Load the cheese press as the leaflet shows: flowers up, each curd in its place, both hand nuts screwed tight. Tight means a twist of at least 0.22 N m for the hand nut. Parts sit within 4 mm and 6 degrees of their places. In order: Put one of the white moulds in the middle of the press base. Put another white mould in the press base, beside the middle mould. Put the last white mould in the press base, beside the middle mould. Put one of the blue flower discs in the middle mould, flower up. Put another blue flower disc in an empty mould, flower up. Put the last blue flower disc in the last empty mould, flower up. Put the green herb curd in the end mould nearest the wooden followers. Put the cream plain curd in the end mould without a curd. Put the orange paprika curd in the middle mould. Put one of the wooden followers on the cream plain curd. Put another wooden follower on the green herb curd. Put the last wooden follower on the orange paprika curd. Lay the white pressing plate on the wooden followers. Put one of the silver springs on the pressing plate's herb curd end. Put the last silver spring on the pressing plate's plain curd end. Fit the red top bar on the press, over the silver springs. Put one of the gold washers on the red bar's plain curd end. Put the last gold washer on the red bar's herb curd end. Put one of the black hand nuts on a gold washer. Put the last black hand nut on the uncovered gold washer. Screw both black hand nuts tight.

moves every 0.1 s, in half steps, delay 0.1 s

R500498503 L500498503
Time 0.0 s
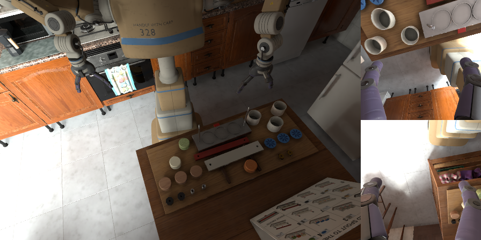C555 R389663413500600500599500513126t500426646i500574647e348568440 L573675411500600500401500487126t500575646i500426647e587574456

hold
L503496507500498500500
L508494513500494503500
L515492520501490506500
L521490529500486507500e516496529
L525488535500482510500e519494535
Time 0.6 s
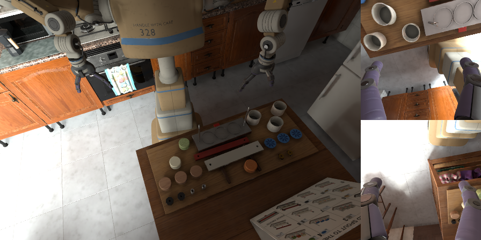C555 R389663412500600500599500513126t500426646i500574647e348568440 L575674414497600500402498482126t500575646i500426647e589574459

L524488539501478513500e525498545
L522490542500474514500e527504548
L522490542500474514500e528506554
L522490542498474516500e527510558
L522492538496472517500e528516561
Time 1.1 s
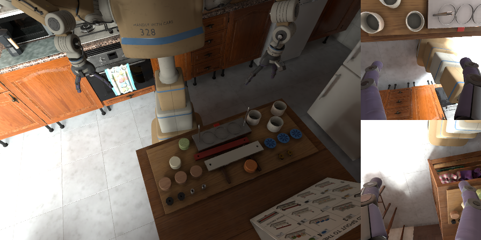C555 R389663413500600500599500513126t500426646i500574647e348568440 L581672424485599498409485461126t500575646i500426647e596574472

L521494529492472514500e524522559
L522494521491472513500e523526561
L523498516489472512500e522534559
L519502511488474514500e520538555
L509506504487476515500e519548550
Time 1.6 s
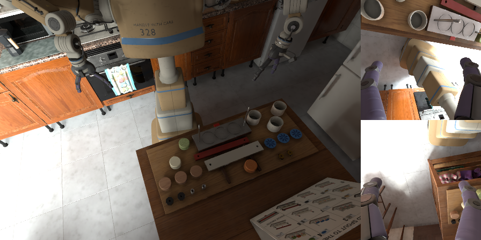C555 R389663413500600500599500513126t500426646i500574647e348568440 L588672429473595482427468440126t500575646i500426647e604583494

L498510499488478516500e517554539
L484516491488482516500e517566532
L471518482489486519500e514572518
L455518473488490521500e511576508
L444514465488496521500e507574493
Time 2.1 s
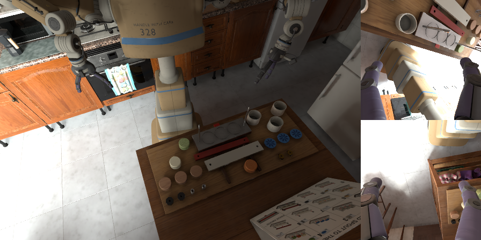C555 R389663413500600500599500513126t500426646i500574647e349568440 L584676425462587469442452434126t500575646i500426647e608596501

L431508456489502519500
R496498502 L420504451490506517500e503570461
L412496445490510515500e499558446
L407486444489516512500e495542435
L406478446490520507500e490532424
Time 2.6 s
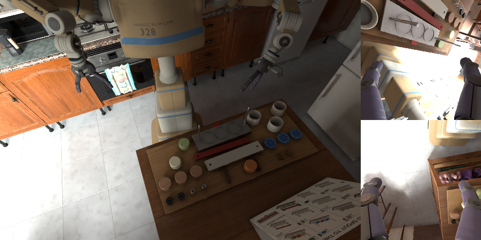C555 R389663412500600500599500513126t500426646i500574647e348568440 L562677411446576464448436443126t500575646i500426647e608616490

L405472447490522500500e486516416
L407466451489524495500e482496411
L414462456490524490500e476486412
L426460462489524485500e473472417
L434458465487524481500e471454420
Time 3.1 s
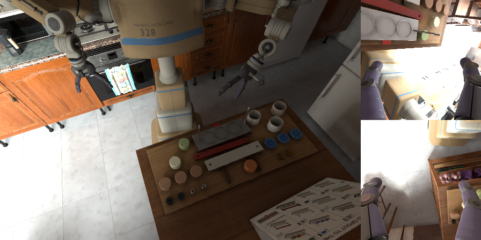C555 R389663412500600500599500513126t500426646i500574647e348568440 L540670399442576469436435460126t500575646i500426647e604617472

L448458470487520476500e469442429
L459458471486518471500e461434433
L474458474486516468500e460428445
L486456475486514468500e458422456
L497456476485510465500e458420466
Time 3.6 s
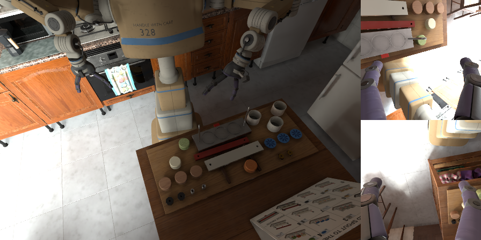C555 R389663413500600500599500513126t500426646i500574647e348568440 L529659389459585468414452482126t500575646i500426647e594597453

L506454477485506465500e459422476
L515454479484504467500e459424486
L522454479484502467500e460428494
L527450480485500470500e460430498
L527450482486498471500e462438502
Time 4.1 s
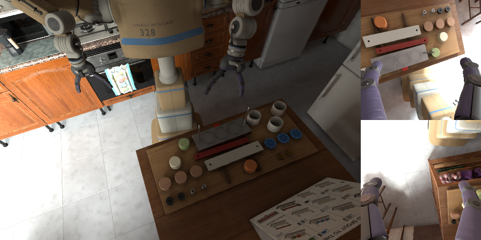C555 R389663413500600500599500513126t500426646i500574647e348568440 L534647382484589458403478490126t500575646i500426647e584578450

L529452486487498474500e464446506
L528458488487496476500e470454508
L526460491488496479500e473460508
L522466493492496484500e478470507
L518472495492496487500e481476506
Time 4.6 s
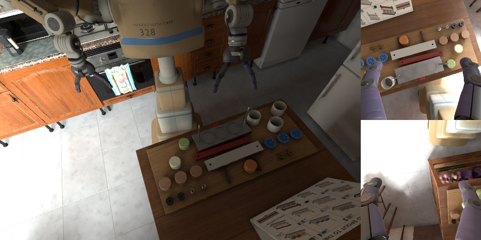C555 R389663413500600500599500513126t500426646i500574647e348568440 L542637379503586448401496488126t500575646i500426647e577566453

L514478498494498491500e487484505
L509488501e492492501
hold
hold
L500498503
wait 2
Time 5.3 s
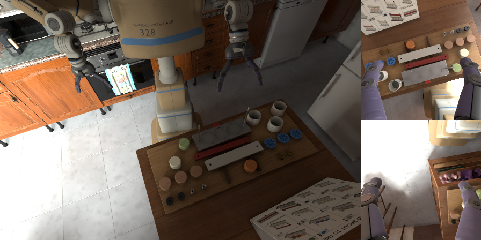C555 R389663413500600500599500513126t500426646i500574647e348568440 L543634378506584446401500488126t500575646i500426647e575563454

hold
L501496506
hold
L501496506
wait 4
R499496502498502499500
R494494498498504499500
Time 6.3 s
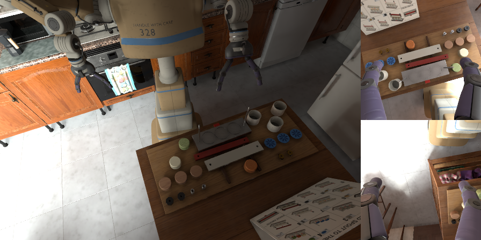C555 R389663413500600500599500513126t500426646i500574647e348568440 L544634378506584446401500488126t500575646i500426647e575563454

R486492495497508498500
R481490492492512497500e486500520
R477488491491516496500e483498527
R475486490492520494500e478504531
R471484489491522491500e475510536
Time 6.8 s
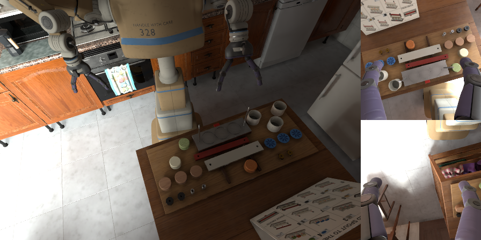C555 R384661410503600495600497502126t500426646i500574647e343570447 L543634378506584446401500488126t500575646i500426647e575563454

R468486487491524489500e469516540
R468488487489526487500e467522540
R470492486489526485500e466530542
R475494487488526482500e467536543
R481498489491526479500e469544540
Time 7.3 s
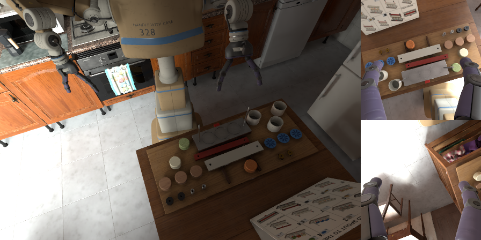C555 R376659405514598484597483480126t500426646i500574647e333577459 L543634378506584446401500488126t500575646i500426647e575563454

R489502487492524477500e469554534
R500506486493520475500e471562524
R512510484492518473500
R525514481494514471500e481574506
R541514477495508472500e488574489
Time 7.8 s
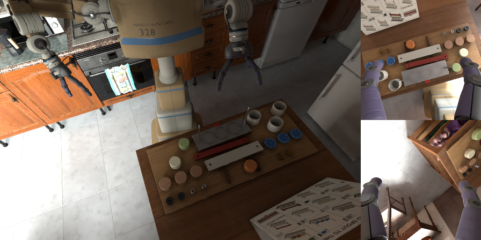C555 R376661400532591473584460464126t500426646i500574647e326594466 L543634378506584446401500488126t500575646i500426647e575563454

R556512473495504472500e493578475
R568508472496498475500
R580502471496492478500e509572450
R590498470497488480500e518558437
R597490470494484484500e525540430
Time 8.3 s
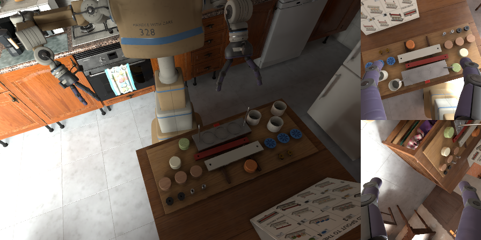C555 R393664392553580471573440467126t500426646i500574647e327613455 L543634378507584446401500488126t500575646i500426647e575563454

R596486475494480491500e533522423
R598480476492478497500e541506414
R591478479490478503500e544490421
R583476483490476507500e548474421
R572474485488478514500e551458428 L502496504
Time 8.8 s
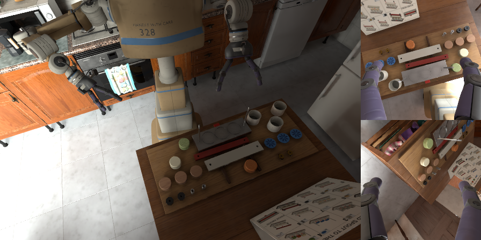C555 R416661385561576478574435482126t500426646i500574647e335615438 L543634378507584446401500488126t500575646i500426647e575563454

R560472484486480520500e555444433
R547472482483482524500e558436443
R532472479480486528500e557430454
R519472477480490528500e554420469
R507468473479492529500e551416480
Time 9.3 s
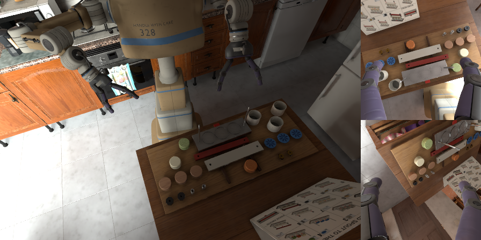C555 R430655380550583477586449504126t500426646i500574647e349600423 L544634378507584446401500488126t500575646i500426647e575563454

R496464470478494531500e550420489
R488462469478498531500e550424496
R480460469479502529500e545430502
R476460471480502525500e540436509
R475460473481504523500e535444513
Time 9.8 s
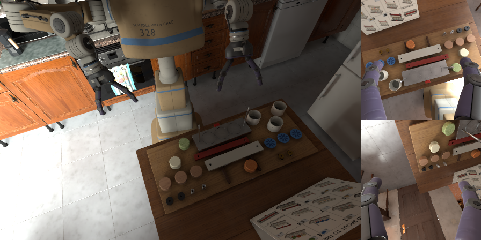C555 R428645370526588461597479516126t500426646i500574647e363576422 L544634378507584446401500488126t500575646i500426647e575563454

R473460476483504520500e532452513
R475460480485504518500e527458514
R477466484487504515500e524466512
R482472487489506512500e520476509
R487478494493504507500e515484506
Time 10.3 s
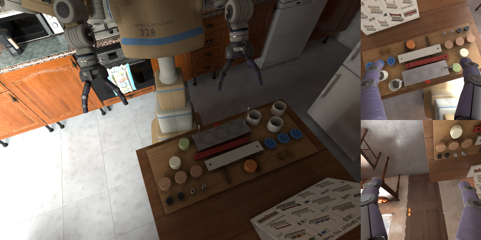C555 R421636363510585449599497514126t500426646i500574647e369565426 L544634378506584446401500488126t500575646i500426647e575563454

R494488498497502505500e509492501
R497494500e506496499
hold
hold
hold
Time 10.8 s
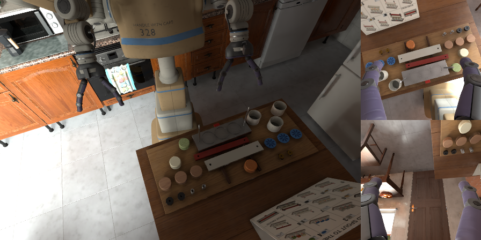C555 R420634362507584446599500513126t500426646i500574647e369564426 L544634378506584446401500488126t500575646i500426647e575563454

hold
hold
R500496507
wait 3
B501501501
B505509509
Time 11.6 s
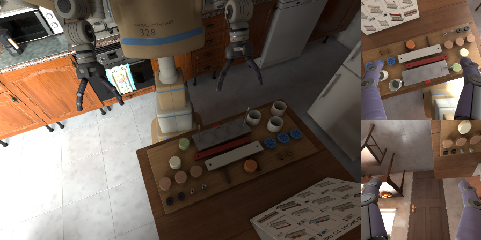C555 R420634362507584446599500513126t500426646i500574647e370564426 L544634378507584446401500487126t500575646i500426647e576563454

B512521522
B519534535
B524544544
B527550550
B526547548
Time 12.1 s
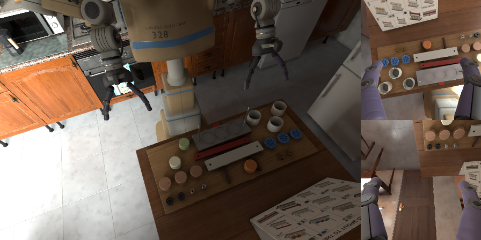C555 R458634350513584448597500525126t500426646i500574647e400563407 L579634382513584448403499475126t500575646i500426647e600564462

R489494509499500499500 L488492508499500499500 B523542543
B517531532
B510518518
hold
hold
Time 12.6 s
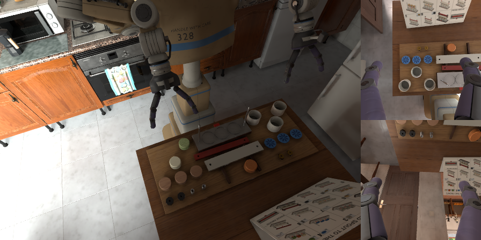C555 R485633345519584449594500535126t500426646i500574647e420564396 L603634388518584449406500465126t500575646i500426647e615563469

hold
hold
hold
hold
hold
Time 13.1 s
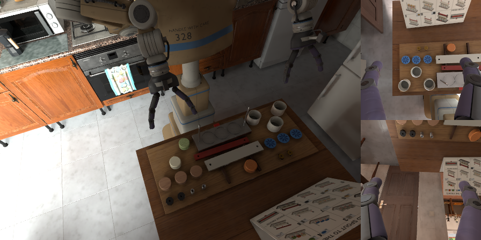C555 R485634345519584449594500535126t500426646i500574647e421564396 L602634388519584449406500465126t500575646i500426647e616563469

hold
hold
hold
hold
R500504503e501520489 L500506503e505518493
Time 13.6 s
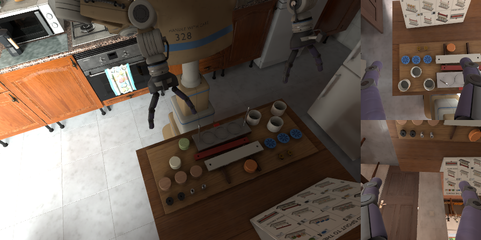C555 R484634345519584449594500535126t500426646i500574647e421564396 L602634388519584449406500465126t500575646i500426647e616563469

R500516503e500544482 L500516503e509536489
R499530501e498560480 L500528503e511552488
R499540501e501568480 L499538501e511562488
R498548504e501574480 L497548503e512568487
R498550504e502572482 L498552504e509566486
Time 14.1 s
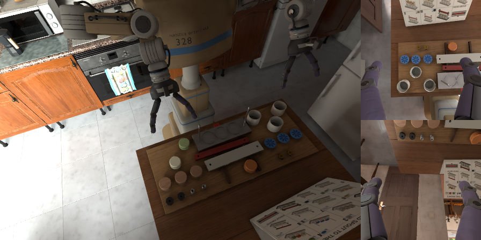C555 R485643345519584449594500535126t500426646i500574647e420579392 L602643388519584449406500465126t500575646i500426647e619577467

R498546504e504566486 L498546504e506560489
R500542503e503562489 L500542503e505558490
R500542503e503560489 L498542504e505558490
R500538503e505556490 L500540503e503554492
R500536503e503552492 L499536501e502550493
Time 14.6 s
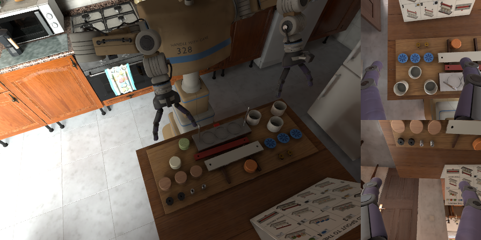C555 R485655345519584449594500535126t500426646i500574647e420595389 L602655388519584449406500465126t500575646i500426647e621592465

R498540504e505554493 L499540501e503554492
R499542501e503552495 L499540501e503556492
R499544501e503550495 L498544504e505560490
R500540503e503544497 L498540504e503556492
R498538504e503542497 L499538501e502554490
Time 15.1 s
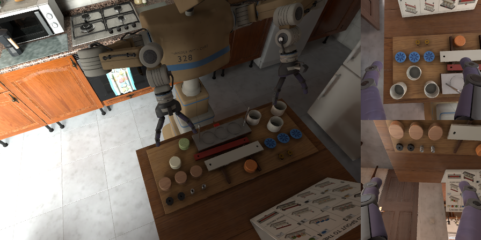C555 R485667345519584449594500535126t500426646i500574647e420608388 L602667388519584449406500465126t500575646i500426647e622606464

R498536504e503542497 L500538503e502554490
R500536503e503542497 L500536503e503554492
R500530503e503538500 L500530503e500546494
R500518503e504528502 L497518503e497532497
L497506503
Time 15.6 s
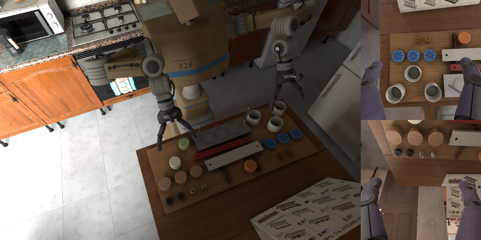C555 R485676345519584449594500535126t500426646i500574647e420617388 L602676388519584449406500465126t500575646i500426647e622618463

hold
hold
hold
hold
R500500503492462524500e501476513
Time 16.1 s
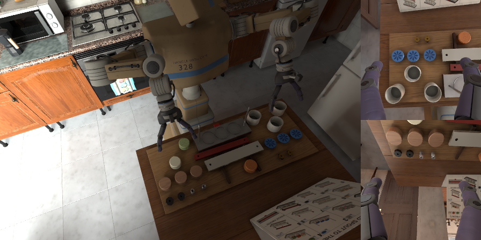C555 R485676345519584449594500535126t500426646i500574647e421617388 L602676388519584449406500465126t500575646i500426647e622618463

R498500504483424544500e501448531
R497496503480408556500e504442537
R497496503480414553500
R499498501487446533500
R499498501
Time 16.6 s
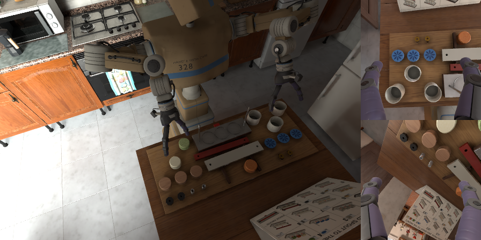C555 R485676345518584449545539580126t500426646i500574647e421608394 L602676388519584449406500465126t500575646i500426647e622618463

hold
R498496504500500500500
hold
R500498503
hold
hold
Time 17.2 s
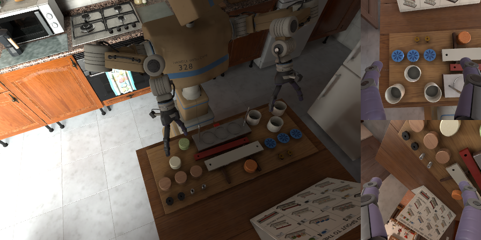C555 R485676345518584449544539581126t500426646i500574647e421608394 L602676388519584449406500465126t500575646i500426647e622618463

hold
R499498501
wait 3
R500498503495478512500
R500498503491456526500
R499498501486434539500e505490506
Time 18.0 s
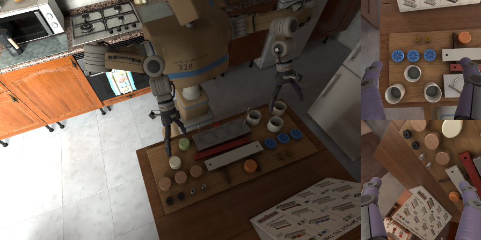C555 R485676345519584449528545585126t500426646i500574647e421607394 L602676388519584449406500465126t500575646i500426647e622618463

R499496501482420549500
R498496504479414551500
R498498504482414551500
R500498503482414551500
R500498503480414553500e509488508
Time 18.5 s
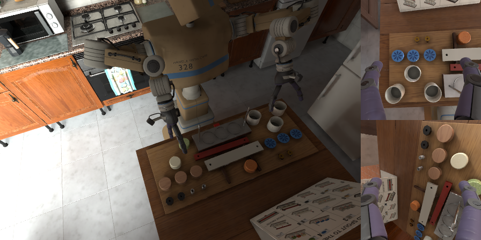C555 R485676345519584449443551564126t500426646i500574647e421605396 L602676388519584449406500465126t500575646i500426647e622618463

R500498503480414553500
R498496504480412553500
R497498503480412553500
R499498501482418549500
R500498503485428543500e504504496
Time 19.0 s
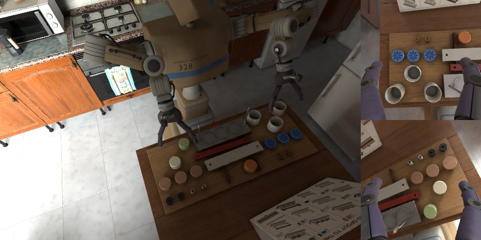C555 R485676345519584449402517492126t500426646i500574647e422602398 L602676388519584449406500465126t500575646i500426647e622618463

R500496503488444535500
R499498501493468519500
hold
hold
hold
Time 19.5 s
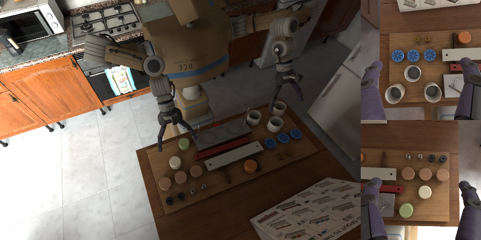C555 R485676345519584449406500465126t500426646i500574647e422602398 L602676388519584449406500465126t500575646i500426647e622618463

L502500511500502500500
L507506520501504501500t500495500i500505500e510500518
L514516533503508500500t500493502i500510503e519496534
L519526548506512500500t500497500i500504500e527498548
L528540564508518503500t500490499i500510499e536506567
L534554574511524503500t500491499e539514580
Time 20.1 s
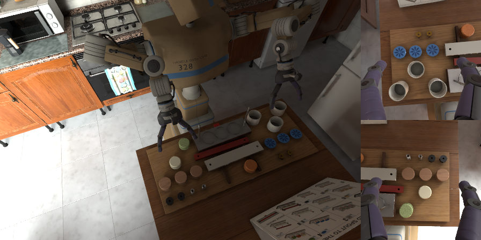C555 R485676345519584450406500465126t500426646i500574647e422602398 L605681396515585450404500472119t500569647i500433648e628618474

R500496503 L535560576511526503500t500491499i500509499e540532574
L537566574513524502500t500493500i500511500
L535568566510520502500t500494500i500510500
L532570560508516500500t500494500i500505500
L527562548506512500500t500493500i500504500
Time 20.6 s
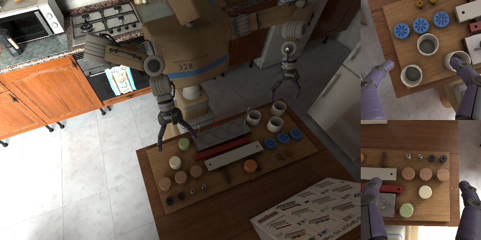C555 R485676345519584449406500465126t500426646i500574647e422602398 L614697413504590456400500491092t500556646i500448647e637628490

L521554538506508500500t500500501i500508500
L515544529t500492501i500522499
L513536521501502499500t500498500i500500499
L506524513t500498499i500494500
L501514507500502500500
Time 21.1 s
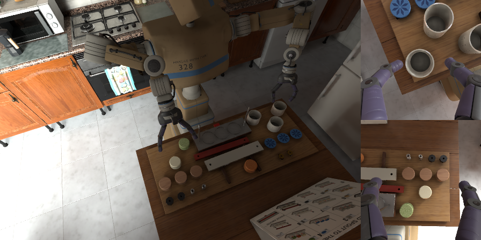C555 R485676345519584449406500465126t500426646i500574647e422602398 L620711422501591459400500498069t500548647i500463646e640638499

hold
L499500501
hold
hold
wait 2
L494496500
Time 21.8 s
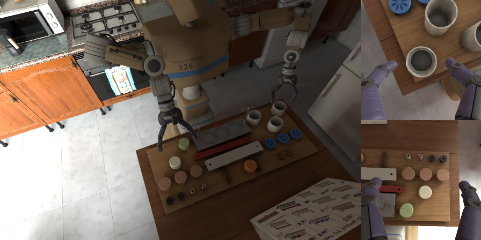C555 R485676345519584449406500465126t500426646i500574647e422602398 L620714423500591459400500499081t500549646i500452647e640640500

L494494500
hold
hold
hold
L499506501
L499518501
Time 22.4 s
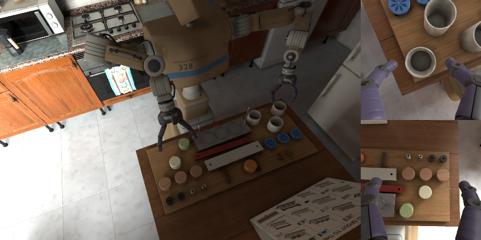C555 R485676345519584449406500465126t500426646i500574647e422602398 L620714423500591459400500499081t500549646i500452647e640640500

L499532501
L499540501
L499538501
L499526501
L497516503
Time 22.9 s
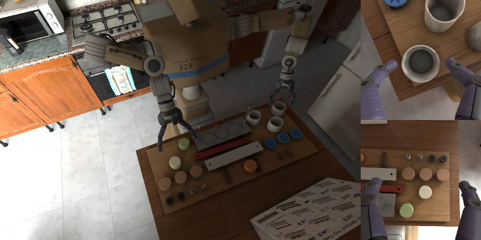C555 R485676345519584449406500465126t500426646i500574647e422602398 L620722423500591460400500499081t500549646i500452647e641643498

L497510503
hold
hold
hold
Lt500488500i500512500
hold
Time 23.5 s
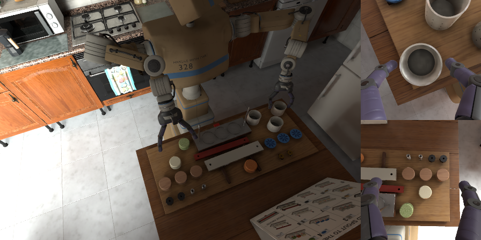C555 R485676345519584449406500465126t500426646i500574647e422602398 L620725423500591459400500499080t500549646i500452647e641644498

Lt500489500i500512500
Lt500500499i500501500
Lt500495499i500509499
Lt500489498i500518497
Lt500485498i500522496
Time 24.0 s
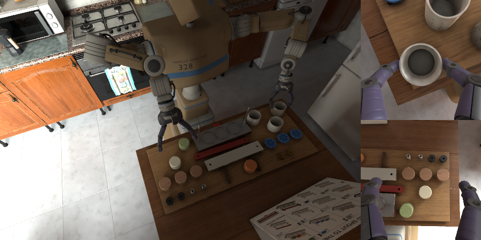C555 R485676345519584449406500465126t500426646i500574647e422602398 L620725423500591459400500499064t500540646i500460647e641644498

hold
Lt500483497i500523495
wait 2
L499488501
L497476500
L493456495
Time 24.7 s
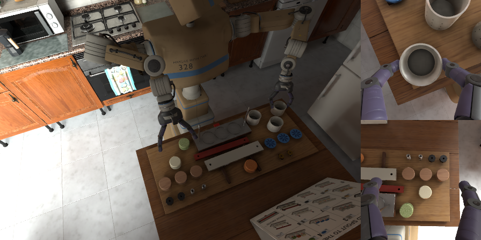C555 R485676345519584449406500465126t500426646i500574647e422602398 L620725423500591459400500499061t500539646i500461647e641644498

L490436485
L479424468501502499500
L469418450501504499500
L457422437500504500500
L447430432500504500500
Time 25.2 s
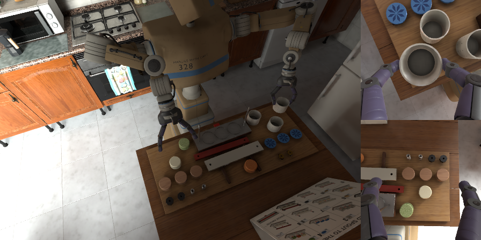C555 R485676345519584449406500465126t500426646i500574647e422602398 L616707414500591459400500501061t500539646i500462647e638633488

L438438427500506500500
L429450427500506500500
L420460429500506500500e447458413
L414470434500508500500e442464417
L408480442499508499500
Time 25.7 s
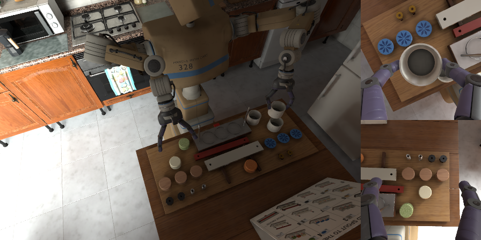C555 R485676345519584449406500465126t500426646i500574647e422602398 L600695397498592460400500505061t500539646i500462647e629623470

L402490451497506500500
L395502460499508501500
L397512472499508501500
L396522486497508500500
L397530498497506500500
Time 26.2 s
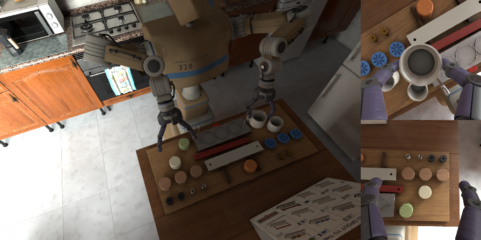C555 R485676345519584449406500465126t500426646i500574647e422602398 L571695383495592460401500513061t500539646i500462647e609620448

L400538509499506501500
L407542516500506500500
L424542523500506500500
L438538526e460516474
L455532524499504501500e470514481
